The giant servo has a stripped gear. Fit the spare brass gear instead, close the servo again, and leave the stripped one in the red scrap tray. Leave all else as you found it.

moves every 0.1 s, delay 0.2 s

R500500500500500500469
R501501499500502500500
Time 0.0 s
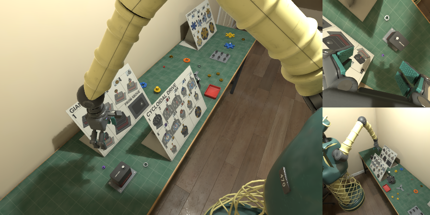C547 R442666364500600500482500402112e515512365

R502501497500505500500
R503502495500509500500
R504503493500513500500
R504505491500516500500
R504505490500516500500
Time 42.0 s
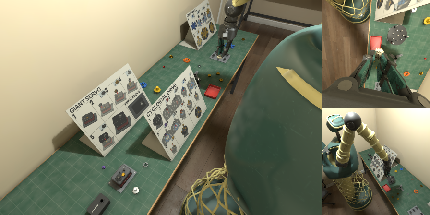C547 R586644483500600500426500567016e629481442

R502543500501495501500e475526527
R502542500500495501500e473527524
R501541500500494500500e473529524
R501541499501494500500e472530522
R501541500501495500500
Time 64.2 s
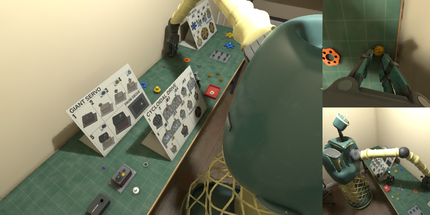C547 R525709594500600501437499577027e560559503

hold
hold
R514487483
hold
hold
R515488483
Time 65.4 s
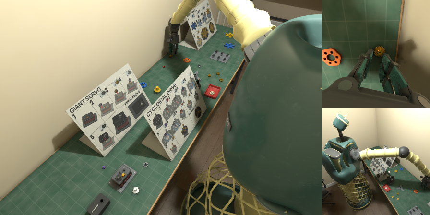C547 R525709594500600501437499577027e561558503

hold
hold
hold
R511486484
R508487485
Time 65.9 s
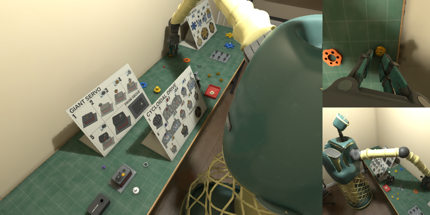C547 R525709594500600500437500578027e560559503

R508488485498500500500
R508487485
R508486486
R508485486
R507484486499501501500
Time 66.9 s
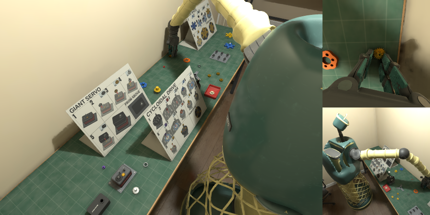C547 R524713594500600500437500578027e560563503

R508479485
hold
hold
R507478486
R506477486
R506477486
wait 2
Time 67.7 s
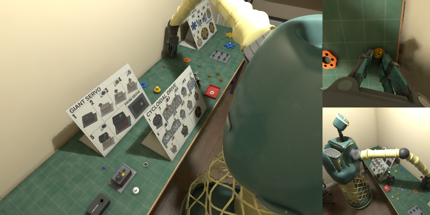C547 R524712594500600500437500578027e560562503

hold
R508479484498500501473
hold
R507479484
R507479484
hold
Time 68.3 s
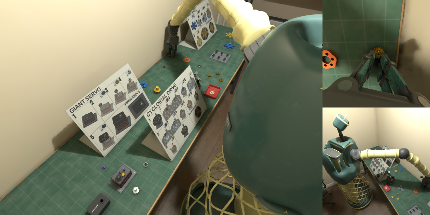C547 R524712594500600499437500577016e560563503

hold
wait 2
R511475483498501499500
R513470481498500499500
R510466475e508523506
R508465468497499499500e499520504
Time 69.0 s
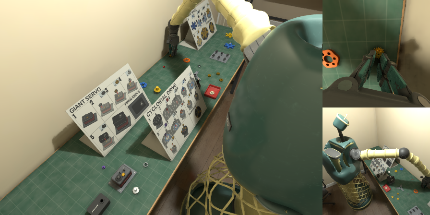C547 R525711594501600500437501578016e560562503

R504469460e495519503
R502476450495498498500e498522506
R501477446495498498500e505521508
R503479446
R502482445494499498500
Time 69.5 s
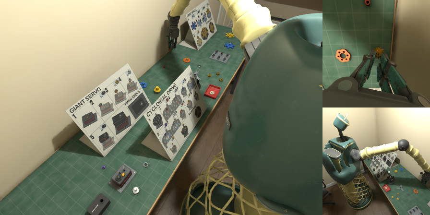C547 R523692589499600502436497577016e555542496

R497487443494498497500
R493489445495498497500
R493486449
R496483454
R499481460496499499500e511524519
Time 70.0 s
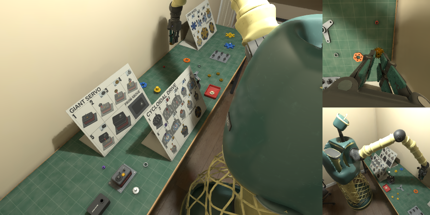C547 R524674575499600503437497578016e555521485

R499480463e512521519
R497479465498499499500e509519517
R494476471
R494473476
R496473477
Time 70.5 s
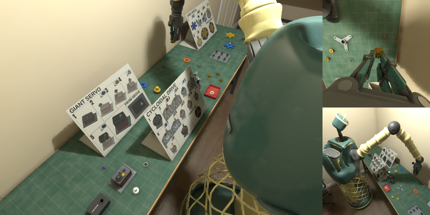C547 R525659557500600501437499578016e557505474

R497474478
R497475479
R497476479e510502506
R497479480
R497483479e500496495
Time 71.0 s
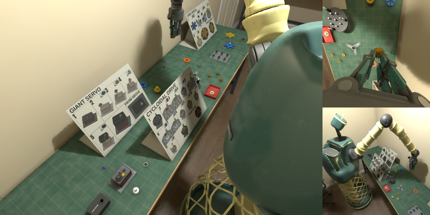C547 R523642541500600501436499577016e558494463

R495487479e489493487
R493491479e488490482
R492495475
R490493468
R487490461
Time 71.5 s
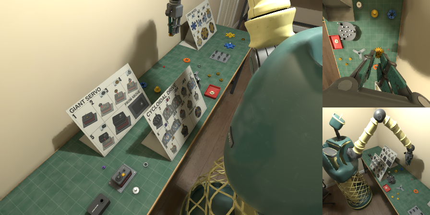C547 R520633527500600501436500577016e556487454

R486490457
R486492457
R486494460e496494486
R489496470
R494499484
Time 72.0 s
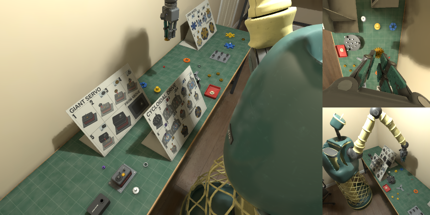C547 R513629507500600501436499577016e551479438

R498502497
hold
hold
hold
hold
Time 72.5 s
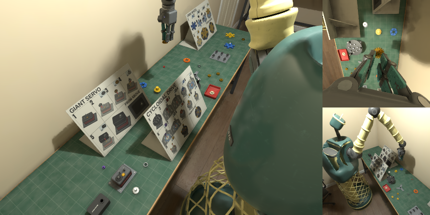C547 R510629501500600500436500577016e550478435

hold
hold
R500501500
R500501500
hold
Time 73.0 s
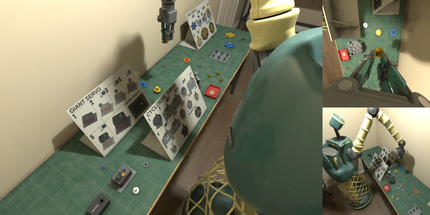C547 R510628500500600501436500577016e550478435

hold
hold
R500499499
B499500504
B496500515
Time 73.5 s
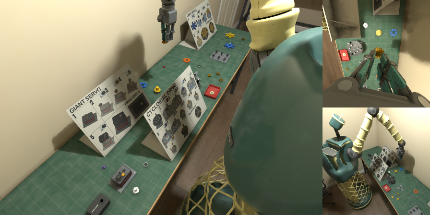C547 R510628499500600500436500577016e550478434

B491500531
R499498497 B487499546
R499498496 B483499558
B481499564
R500499499 B480499569
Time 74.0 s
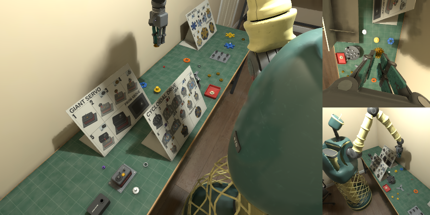C547 R495628488500600500428500570016e544478429

B480499569
B482499563
B485499553
B488499541
R501501501 B492500526
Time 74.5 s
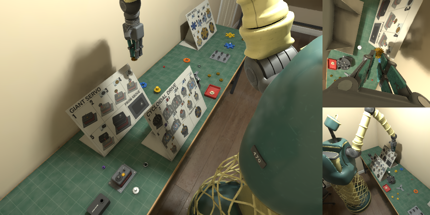C547 R468628456500600500413500550016e529478411

R501500502
R501500502
hold
hold
hold
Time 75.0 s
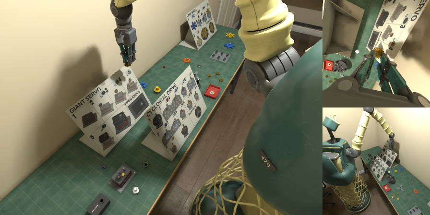C547 R463628448500600500410500544016e526478405

R500499491500501500500
R499500482500503500500
R498501470500504500500
R497501461500505500500
R497501457500506500500
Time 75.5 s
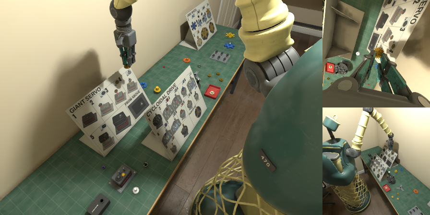C547 R462629443500600500412500547016e525477402

R497501457500506500500
R497501458499506500500e498497473
R496502458499506500500e498498474
R496502457499506500500e498499471
R496502456500506500500e499499470
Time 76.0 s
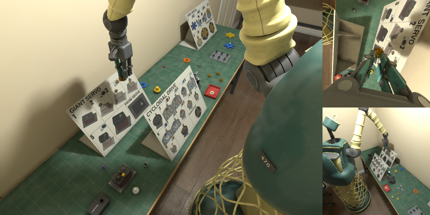C547 R460630420500600500418500557016e522476385

R496501456500506500500e499500470
R496501458499506500500e499501469
R496502458499506500500e500501469
R497502458499506501500
R497503458499506501500
